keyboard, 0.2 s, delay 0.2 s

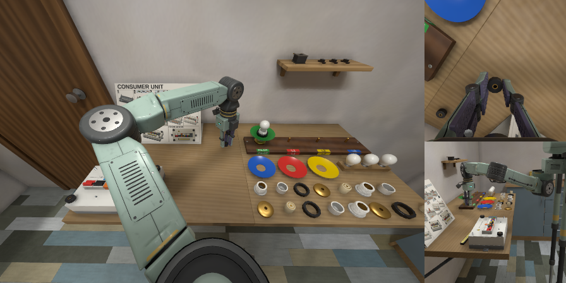R 61 436 479, 0 100 0, -78 0 -62, 24. Base. Head 0 42. Camera 517, 0 67 74, 100 0 0

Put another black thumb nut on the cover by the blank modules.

> a23 r6 s23 q9 x24
